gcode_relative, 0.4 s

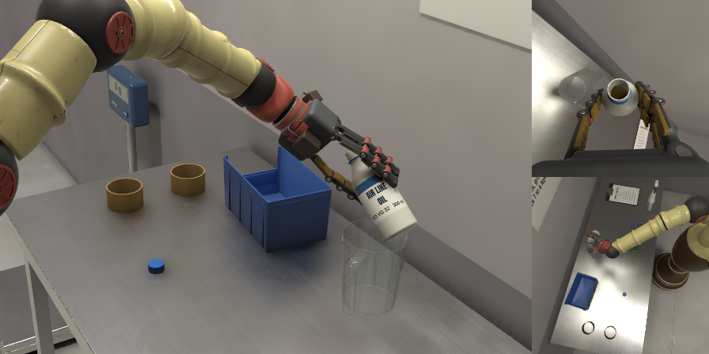R 862 228 252, 63 -46 -63, 34 -56 75, 62. Camera 81 -655 845, 48 75 -45, 85 -53 2

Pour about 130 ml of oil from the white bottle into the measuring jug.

G91 G1 X26.9 Y-71.0 Z-7.1 A-7.8 B-1.4 C-0.3 S50.1
